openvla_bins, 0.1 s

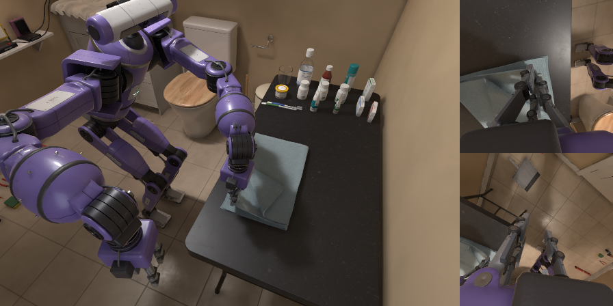R -199 273 615, 1 69 72, -100 -2 3, 40. L 14 148 920, -7 67 74, -93 -31 20, 0. Camera 833, 0 -69 -72

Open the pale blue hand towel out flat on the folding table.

128 128 128 128 128 128 79 129 121 123 128 128 128 7
